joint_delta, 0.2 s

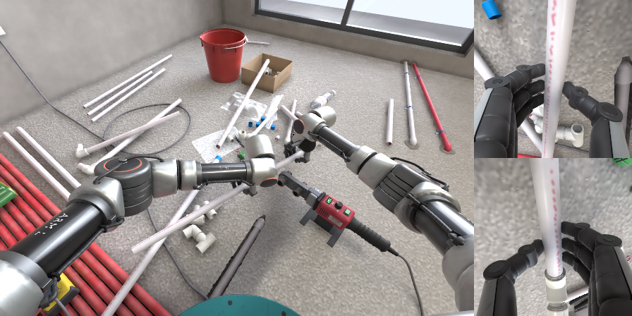R joints 53 27 -57 60 59 -73 -6, 728 -306 75, 16 16 -97, 84 50 22, 18, tips 0 -19 144, 23 17 147, 0 17 147, -23 17 147. L joints 66 -5 -98 72 58 -86 114, 582 -68 92, 16 17 -97, -84 -50 -23, 18, tips 0 20 144, 23 -16 147, 0 -16 147, -23 -16 147. Torso joints 30. Base. Head -5 48. Camera 129 -7 758, 67 -6 -74, -9 -100 0

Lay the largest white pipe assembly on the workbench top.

R524532502570519452537485t500526487i500484494m500484494r500484494 L538516525555528456513485t500475487i500517494m500517494r500516494 B500500500
